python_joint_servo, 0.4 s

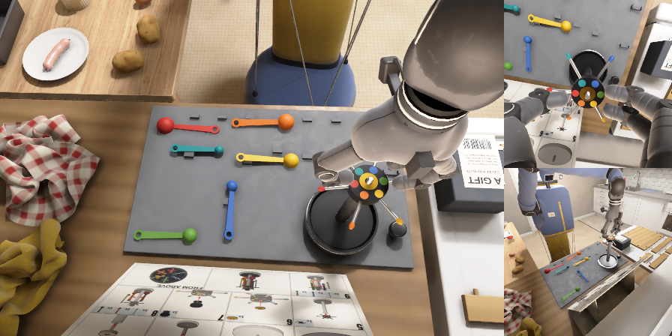R joints 131 -5 -123 68 -73 50 53, 842 155 1101, 0 0 -100, -28 96 -1, 49, tips 0 -39 160, 15 32 160, -15 33 161. Torso joints 529. Base. Camera 1040 48 1555, -37 -12 -92, -21 98 -5
arm.servo_j([2.278, -0.090, -2.146, 1.191, -1.269, 0.871, 0.924])
arm.gripper.move(0.049)
arm.move_thumb(0.000, -0.039, 0.160)
arm.move_index(0.015, 0.032, 0.160)
arm.move_middle(-0.015, 0.033, 0.161)
torso.move(0.529)
base.move(0.000, 0.000, 0.000)

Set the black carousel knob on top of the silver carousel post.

arm.servo_j([2.450, -0.126, -2.114, 1.403, -1.251, 0.729, 1.346])
arm.gripper.move(0.046)
arm.move_thumb(0.000, -0.035, 0.159)
arm.move_index(0.015, 0.033, 0.160)
arm.move_middle(-0.015, 0.034, 0.161)
